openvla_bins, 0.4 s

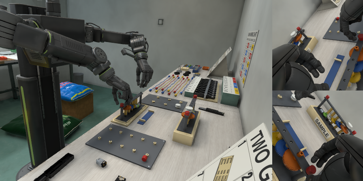R -58 48 723, -1 95 31, 100 3 -5, 21, tips 12 22 105, 20 56 105, 5 56 105, -8 34 55, -18 33 50. L 20 -29 826, -17 95 25, -52 -31 79, 18, tips 13 -24 104, 20 -55 106, 5 -55 105, -8 -34 55, -18 -33 50. Base. Camera 377, 6 -94 -33

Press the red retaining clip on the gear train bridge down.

127 124 127 130 126 133 68 128 128 128 128 128 128 128 128 128 128 128 128 128 128 128 128 128 128 128 128 128 57 128 128 128 128 128 128 128 128 128 128 128 128 128 128 128 128 128 128
